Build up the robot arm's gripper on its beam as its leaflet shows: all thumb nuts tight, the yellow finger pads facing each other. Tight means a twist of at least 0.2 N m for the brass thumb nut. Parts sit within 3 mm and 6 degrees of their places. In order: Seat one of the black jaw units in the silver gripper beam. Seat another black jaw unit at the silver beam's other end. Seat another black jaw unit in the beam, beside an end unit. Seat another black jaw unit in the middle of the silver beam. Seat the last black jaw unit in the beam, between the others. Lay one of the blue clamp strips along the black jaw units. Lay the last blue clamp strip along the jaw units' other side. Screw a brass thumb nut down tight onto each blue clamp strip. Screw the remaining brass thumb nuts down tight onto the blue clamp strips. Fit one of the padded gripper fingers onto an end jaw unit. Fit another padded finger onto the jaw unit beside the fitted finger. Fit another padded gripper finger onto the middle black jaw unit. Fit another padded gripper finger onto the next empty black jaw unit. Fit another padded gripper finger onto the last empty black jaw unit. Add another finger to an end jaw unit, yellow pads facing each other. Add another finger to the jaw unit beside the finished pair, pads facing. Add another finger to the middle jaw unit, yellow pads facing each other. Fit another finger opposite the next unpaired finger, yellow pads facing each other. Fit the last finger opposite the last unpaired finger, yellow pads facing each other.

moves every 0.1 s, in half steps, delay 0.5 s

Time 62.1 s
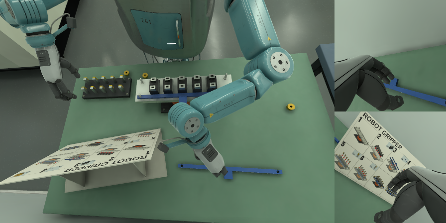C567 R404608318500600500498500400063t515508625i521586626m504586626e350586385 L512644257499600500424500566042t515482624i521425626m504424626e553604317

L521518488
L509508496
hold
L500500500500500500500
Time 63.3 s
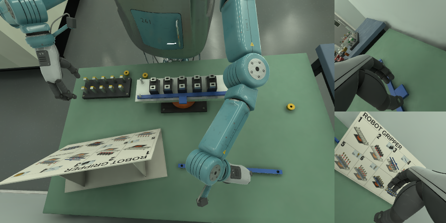C567 R404608318500600500498500400063t515508625i521586626m504586626e350586385 L530657247500600500400500507042t515482624i521425626m504424626e538605315

R466510508 Lt500496500i500506500m500506500
Lt500499500i500502500m500501500
Lt501487497i500508497m500504498
L500504500t502474491i499516494m500508496
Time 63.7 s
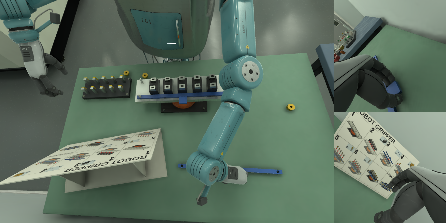C567 R391607322500600500498500400063t515508625i521586626m504586626e346585395 L530665247500600500400500507031t515477624i521430626m504430626e535608315

Lt504467487i499521492m501511495
hold
Lt504468487i500522492m501512495
hold
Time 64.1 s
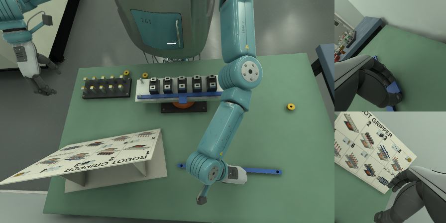C567 R385608324500600500498500400063t515508625i521586626m504586626e344586402 L530665247500600500400500507026t515475625i521434626m504433626e535608315

L500498500m500512496
L499494498
L501486497
L500480500
L500474500
L498470501
L496464502
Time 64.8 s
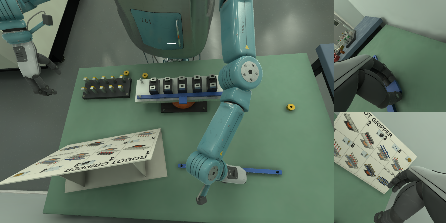C567 R385608323500600500498500400063t515508625i521586626m504586626e344586402 L530665247500600500400500507024t516473624i523434625m505434625e535608315

L490456507500504500500
L479446512500512500500
L470438516502520499500e526484499
L467438519502530499500e531482497
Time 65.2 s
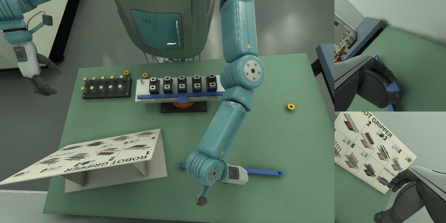C567 R385608323500600500498500400063t515508625i521586626m504586626e344586402 L530662247500600500400500507024t516473624i523434625m505434626e536607315

L466440522500536500500e536476497
L466444522500538500500e537470499
L467448523502536499500e532466499
L468452523503538501500e528470499
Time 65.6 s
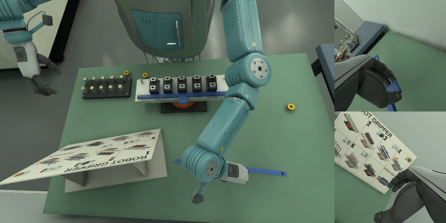C567 R385608323500600500498500400063t515508625i521586626m504586626e344586402 L527651249500600499401500513024t516473624i523434625m505434626e539605315

L468450523503538501500e526472499
L467450525501538502500e523464498
L467450525500538500500e524454500
L467450525500538500500e522448501
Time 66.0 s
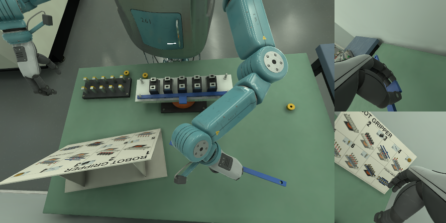C567 R385608324500600500498500400063t515508625i521586626m504586626e344586402 L520639253500600499407501538024t516473624i523434625m505434626e546600314

L466452528502538499500e521446502
L467454530502536499500e519444505
L467454530501536502500e518452505
L467454530501538502500
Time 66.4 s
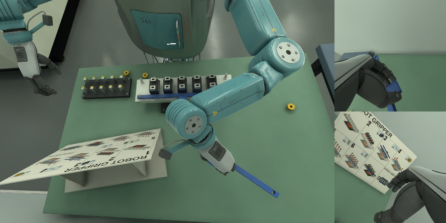C567 R385608323500600500498500400063t515508625i521586626m504586626e344586402 L513629258500600499421500561024t516473624i523434625m505434626e552594314

L467456530502538499500
L465454531502538499500
L466456532500538500500
L467458534501538502500
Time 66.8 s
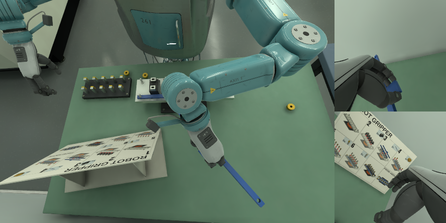C567 R385608323500600500498500400063t515508625i521586626m504586626e344586402 L506619264500600499441501580024t516473624i523434625m505434626e556583315

L467460534500538500500
L465460535500538500500
L463462536500538500500
L463466536502538499500e496480502
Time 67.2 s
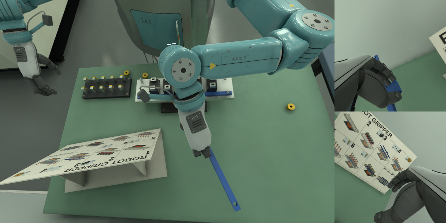C567 R385608323500600500498500400063t515508625i521586626m504586626e344586402 L499610270500600500465500594024t516473624i523434625m505434626e558577316

L463468536502538499500
L463468536501538502500
L463472536501538502500
L462476537500536500500
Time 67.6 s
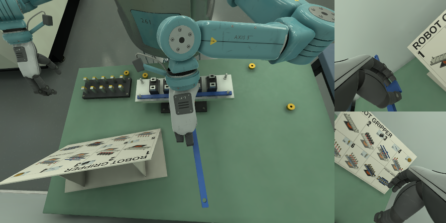C567 R385608323500600500498500400063t515508625i521586626m504586626e344586402 L492602278500600499492501600024t516473624i523434625m505434626e559574316

L460482537500536500500t505468487i497522492m500513494
L458488538500538500500
L461494535500538500500
L460502533500538500500
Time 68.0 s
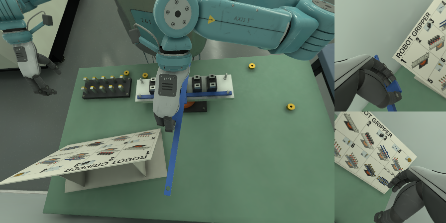C567 R385608323500600500498500400063t515508625i521586626m504586626e344586402 L484596285500600500520500598024t516473624i523435625m505434626e558571316

L458512529500538500500
L461524526502538499500t501468487m501511496
L465534520502538499500
L470546516501538502500
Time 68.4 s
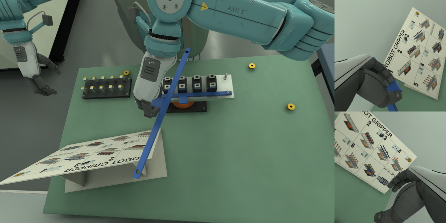C567 R385608324500600500498500400063t515508625i521586626m504586626e344586402 L475592293500600500545500589023t518473624i520434625m504435625e556570316

L473558512501536502500
L479564507500528500500
L485564505500520500500
L492554501
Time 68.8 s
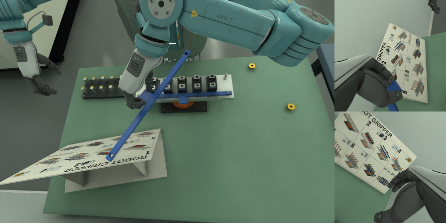C567 R385608323500600500498500400063t515508625i521586626m504586626e344586402 L467596299501600500568500573023t518473624i520434625m504435625e552573314

L496540502500504500500t500468487
L500520500
hold
hold
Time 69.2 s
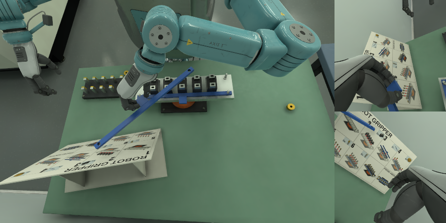C567 R385608323500600500498500400063t515508625i521586626m504586626e344586402 L462608301500600500583500556023t517473624i520434625m505435625e552581313

hold
hold
hold
R503500501 L501498502
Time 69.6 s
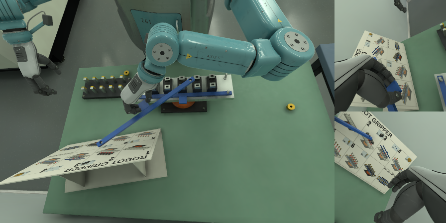C567 R385608323500600500498500400063t515508625i521586626m504586626e344586402 L461615301500600500585500553023t516473624i520434625m505434626e552586314

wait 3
B496502503
B487507511
B474513523
B462518534
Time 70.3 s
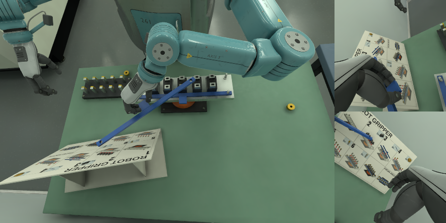C567 R385608324500600500498500400063t515508625i521586626m504586626e344586402 L461615301500600500585500553023t515473624i520434625m505434626e552586314

L506498504498500501500 B453522541
B448525545
B448525546
B452523543
